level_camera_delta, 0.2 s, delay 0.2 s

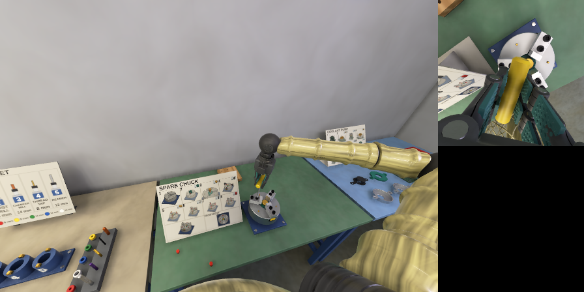R 210 569 510, 0 100 0, 84 0 -55, 20. Base. Camera 834, 0 57 82, 100 0 0

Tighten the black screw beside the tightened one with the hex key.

R501500498500404501480 B500500500
